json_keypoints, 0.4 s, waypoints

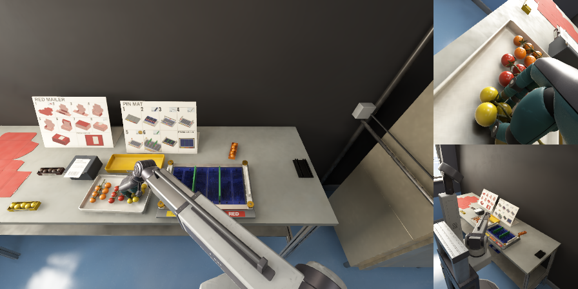R 469 587 22, 0 0 -100, 0 100 0, 21, tips 15 25 121, 24 60 122, 6 61 123, -8 29 66, -17 31 59. Base. Head 1 46. Camera 34 175 832, 70 2 -72, 3 -100 0
{"arm": {"points": [468.7, 586.7, 141.9, 468.7, 566.4, 21.9, 468.5, 607.2, 21.9], "thumb": [15.3, 25.0, 121.5], "index": [23.7, 60.1, 122.3], "middle": [6.3, 61.4, 122.9], "ring": [-7.9, 29.3, 66.4], "little": [-16.9, 31.0, 58.8]}, "base": [0.0, 0.0, 0.000], "head": [0.025, 0.800]}

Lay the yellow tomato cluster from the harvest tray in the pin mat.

{"arm": {"points": [471.2, 576.8, 237.5, 471.2, 563.9, 117.5, 471.1, 589.7, 117.5], "thumb": [15.3, 32.6, 120.5], "index": [23.1, 57.5, 121.6], "middle": [6.1, 58.5, 121.3], "ring": [-8.2, 29.7, 65.1], "little": [-16.1, 31.1, 59.4]}, "base": [0.0, 0.1, 0.000], "head": [0.027, 0.800]}
